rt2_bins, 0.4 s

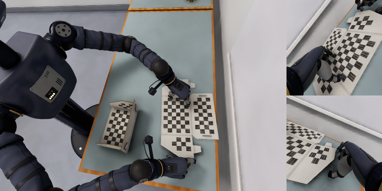R 708 -72 10, 14 37 -92, 96 19 22, 29, tips 16 17 107, 16 77 107, 6 44 74, -10 40 66, -22 39 60. L 633 178 16, 1 0 -100, -98 20 -1, 48, tips 14 -4 122, 14 -90 124, 6 -44 75, -10 -40 66, -21 -39 59. Camera 685 -177 764, -28 39 -88, 93 34 -14

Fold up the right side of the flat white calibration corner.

0 127 130 131 129 129 88 178 128 128 128 128 128 128 128 128 128 128 128 128 128 128 128 128 128 128 128 128 128 129 128 128 128 129 128 129 128 128 128 128 128 128 128 128 128
